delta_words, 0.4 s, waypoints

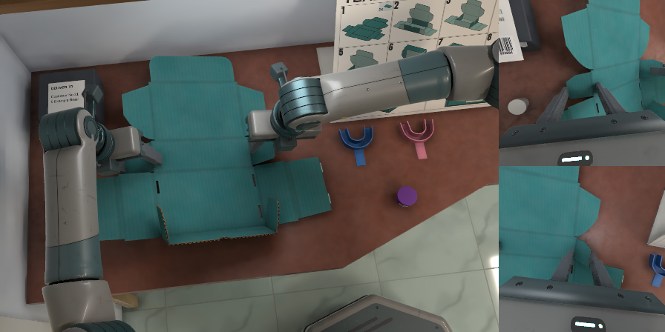R 34 1019 399, -21 97 10, 97 20 14, 40. L -221 1001 356, 21 96 16, 97 -23 12, 69. Base. Camera 1072, 0 94 33, 100 0 0

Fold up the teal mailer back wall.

R right 7 down 5 near 1 tipaway 1 close 5 L left 7 down 3 near 1 tipaway 2 close 1 B500500500
